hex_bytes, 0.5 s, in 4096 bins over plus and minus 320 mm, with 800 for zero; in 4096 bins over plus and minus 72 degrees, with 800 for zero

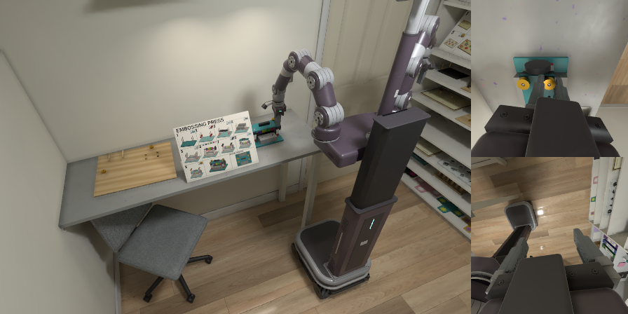R 944 765 1475, 0 100 0, 94 0 34, 94. L 204 978 1465, 0 100 0, 14 0 -99, 23. Base. Camera 1094, -3 65 76, 100 5 0

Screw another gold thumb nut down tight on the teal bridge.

80080080080080080000B8018028027FC800C78CA1800800800
